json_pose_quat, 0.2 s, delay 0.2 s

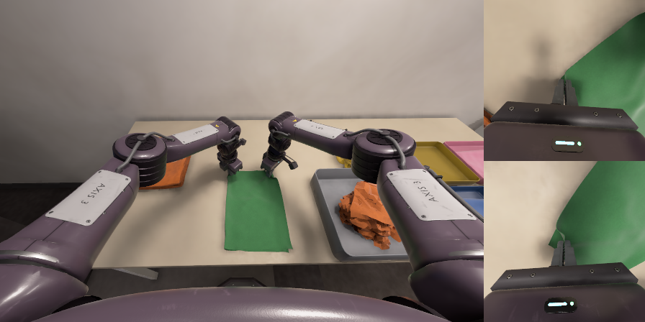R 594 -125 34, -1 6 -100, -74 67 5, 2. L 613 52 20, 10 0 -99, -70 -71 -7, 2. Base. Head 0 50. Camera 134 -1 682, 64 0 -77, 0 -100 0
{"right": {"position": [0.594, -0.125, 0.034], "rotation": [0.009, -0.404, 0.914, 0.032], "gripper": 0.002}, "left": {"position": [0.613, 0.052, 0.020], "rotation": [0.020, -0.923, 0.381, -0.047], "gripper": 0.002}, "base": [0.000, 0.000, 0.000], "head": [0.001, 0.874]}

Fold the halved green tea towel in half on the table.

{"right": {"position": [0.597, -0.128, 0.022], "rotation": [-0.010, -0.465, 0.885, 0.018]}, "left": {"gripper": 0.001}}
